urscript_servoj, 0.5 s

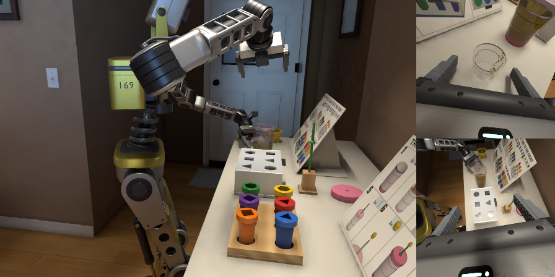R joints 70 100 -40 128 -44 65 -41, 327 -240 1212, 37 69 -63, 93 -34 17, 110. L joints 32 45 -41 60 -59 65 -97, 503 252 826, 24 -83 -50, -96 -28 0, 110. Torso joints 452. Base. Camera 4 -1140 1274, 17 95 -27, 98 -17 1
servoj([1.2225, 1.7387, -0.7041, 2.2408, -0.7727, 1.1336, -0.7193]) # right
rq_move(0) # right
servoj([0.5610, 0.7804, -0.7209, 1.0405, -1.0256, 1.1348, -1.6858]) # left
rq_move(0) # left
set_torso([0.452])
set_base([0.000, 0.000, 0.0000])

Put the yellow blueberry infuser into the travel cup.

servoj([0.5554, 0.9285, -0.6825, 1.1710, -0.9935, 1.1492, -1.5720]) # left
set_base([0.000, 0.000, -0.0001])
